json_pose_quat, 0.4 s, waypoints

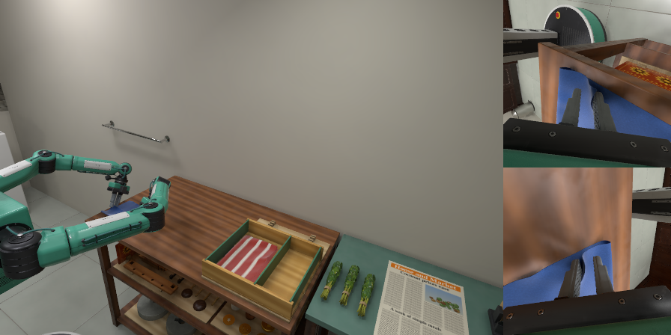R 619 -100 25, -57 15 -81, -82 0 57, 19. L 634 142 26, -57 -14 -81, 82 -1 -57, 19. Base. Camera -193 -1162 912, 80 44 -41, 50 -86 5
{"right": {"position": [0.619, -0.100, 0.025], "rotation": [0.163, 0.656, -0.689, -0.261], "gripper": 0.019}, "left": {"position": [0.634, 0.142, 0.026], "rotation": [0.164, -0.660, -0.686, 0.259], "gripper": 0.019}, "base": [0.000, 0.000, 0.000]}

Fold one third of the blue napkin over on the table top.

{"right": {"position": [0.618, -0.103, 0.027], "rotation": [0.162, 0.656, -0.689, -0.261]}, "left": {"position": [0.634, 0.144, 0.027], "rotation": [0.163, -0.660, -0.686, 0.259]}}
